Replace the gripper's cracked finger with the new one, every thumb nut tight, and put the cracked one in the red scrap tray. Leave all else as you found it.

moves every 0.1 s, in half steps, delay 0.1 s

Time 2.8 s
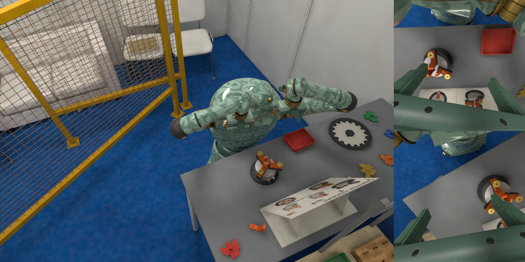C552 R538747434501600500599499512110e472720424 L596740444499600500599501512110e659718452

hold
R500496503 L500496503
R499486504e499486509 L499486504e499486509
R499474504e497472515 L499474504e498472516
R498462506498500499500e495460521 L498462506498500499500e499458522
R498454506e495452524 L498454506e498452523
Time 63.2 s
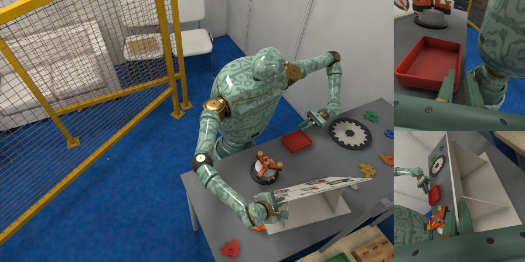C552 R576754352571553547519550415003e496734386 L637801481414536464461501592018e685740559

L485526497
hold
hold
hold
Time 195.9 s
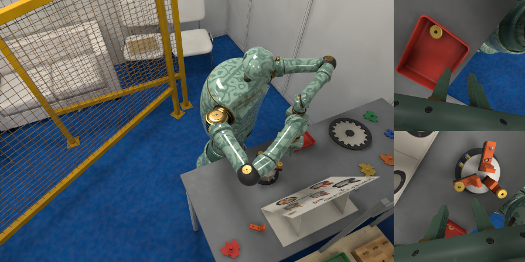C552 R594769417500600500404500527042e541732372 L623794476500600500430500571030e666728532

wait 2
R499494502 L498494499
R499480502e492472504 L497480500e495484504
R499462502e485446507 L499462502e491468509
R496446502e483434510 L499450502498500499500e487456511
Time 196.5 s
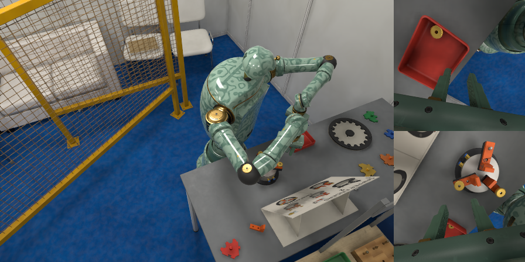C552 R595766417500600500404500527042e541730372 L623791476500600500430500571030e666727532

R496444502e486436509 L496446502e489454509
R500450500e489442509 L500450500e489454509
R501460498e490450510 L500458500e490460507
R500466500e490456507 L500468500e491466506
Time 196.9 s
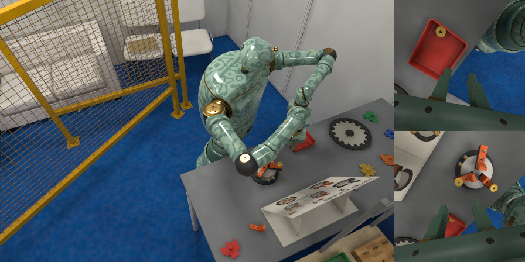C552 R594755418500600500404500526042e538717374 L623780476501600500430501571030e663717534

R500480500e493468507 L500480500502500501500e493478503
Re496486502 L500494500
hold
hold
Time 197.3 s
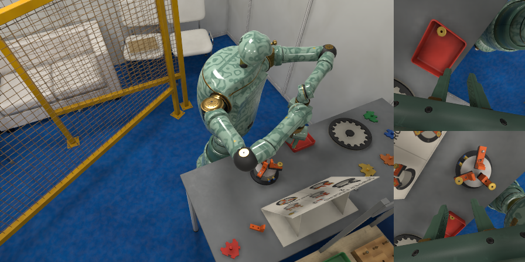C552 R594752418500600500404500526042e537710376 L623777476500600501430500571030e662713535

hold
R499498502
B500502495
B502506483
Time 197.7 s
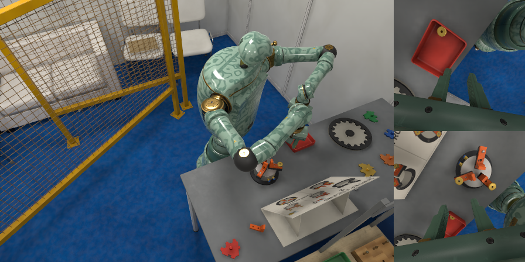C552 R594752417500600500404500527042e537710375 L623777476500600500430500571030e662713535

B503512466
B505518450
B506522438
B507524431
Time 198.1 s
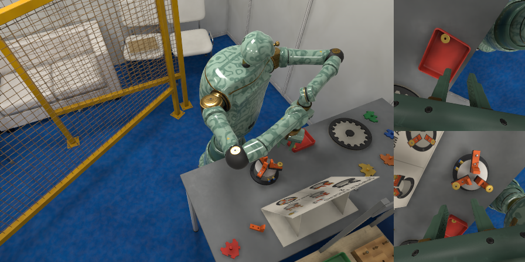C552 R589752415500600500407500537042e529710379 L624777470500600500438500578030e668713526

B507525429
B507523433
B506521441
B505516454
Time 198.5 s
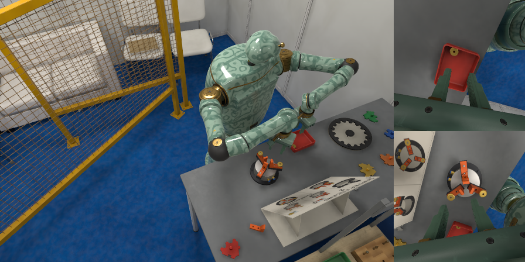C552 R579752411500600500416500554042e513710388 L624777459500600500455500589030e678713505

B503511470
B501505487
hold
hold
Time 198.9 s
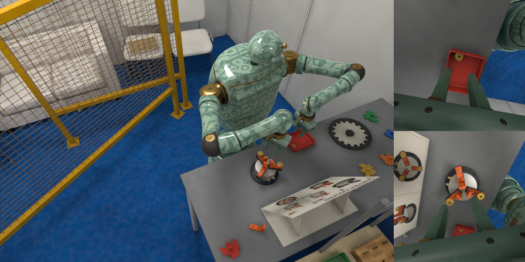C552 R575752411500600500420500560042e506710393 L624777455500600500461500592030e682713495

hold
R500502500 L500502500
R499516502 L500514500
R496534502 L499532502
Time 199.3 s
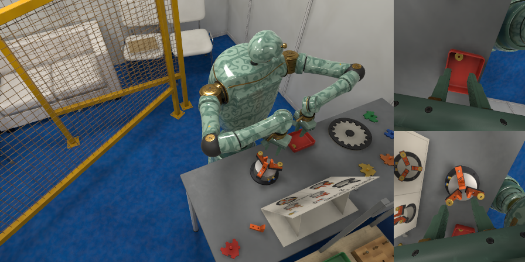C552 R575753411500600500420500560042e506710393 L624778455500600500461500592030e682713495

R494558501 L502554501
R494576501500502500500 L502572501
R493584503 L502580501
R493580503501502498500 L502576501
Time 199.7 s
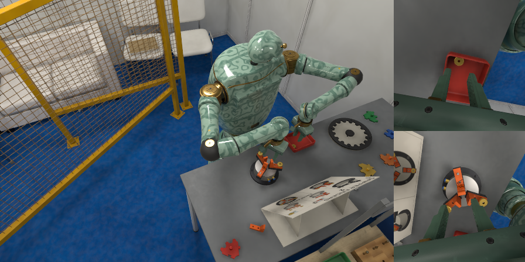C552 R574766411500600500421500561042e505717393 L624790455500600501461499592030e682719494

R493564503 L500560500497500500500
R496544502 L500540500
R499522502 L499520502
hold
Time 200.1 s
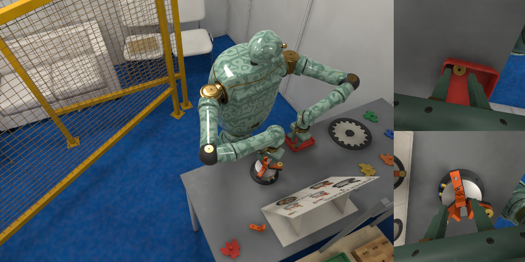C552 R573778411500600500421500561042e503726393 L625801455500600500461500592030e681727493

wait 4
L500498500
hold
hold
hold
L500502500
L500506500
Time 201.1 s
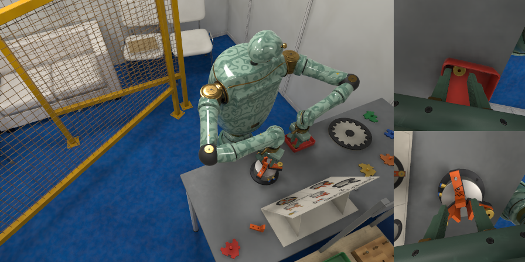C552 R573778411500600500421500561042e503726393 L625802455500600500461500592030e681727493

L498510499
L498510499
L499512502
L499512502
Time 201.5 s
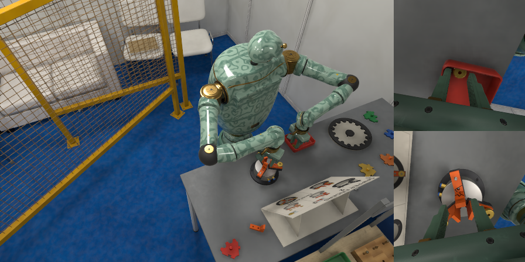C552 R573778411500600500421500561042e503726393 L624804454500600500461500592030e681728493

R499500502 L499512502
L499510502
L499510502
L500510500
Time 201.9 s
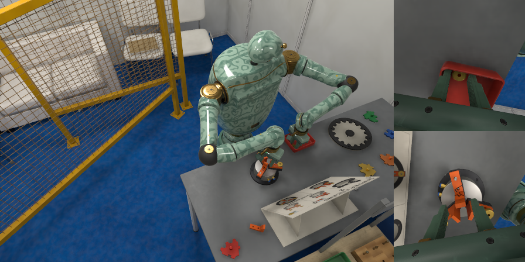C552 R573779411500600500421500561042e503726393 L624806455500600500461500592030e680730493

L500512500
L500512500
L500510500
L500508500
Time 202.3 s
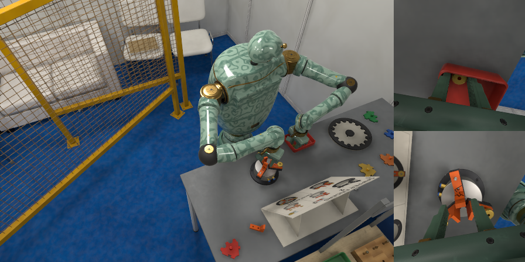C552 R573779411500600500421500561042e503726393 L624809454500600500461500592030e680731493

L499506502
hold
hold
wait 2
L502498501500500500483
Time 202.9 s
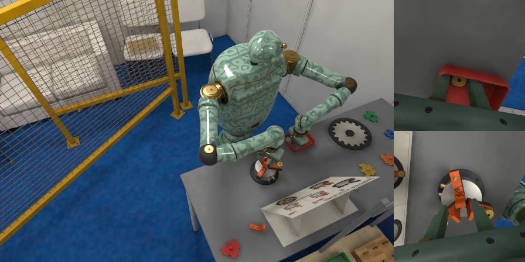C552 R573779411500600500421500561042e503726393 L624810455500600500461500592030e680732493

hold
hold
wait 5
L500498500
L500486500
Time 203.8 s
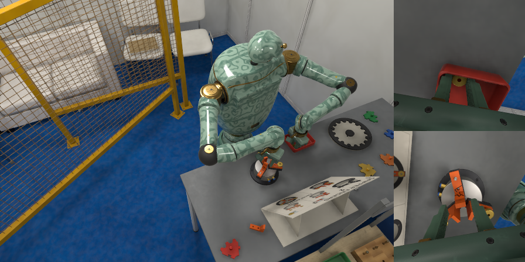C552 R573779411500600500421500561042e503726393 L625810455500600500461500592024e680732493

L500472500
L500464503
L500460503
L499448502
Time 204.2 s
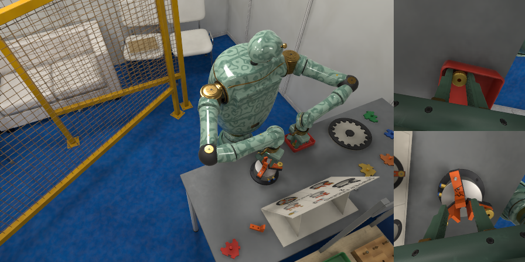C552 R573779411500600500421500561042e503726393 L625804455500600500461500592024e681730493

L500432500
L500410500
L503396502
L512390501
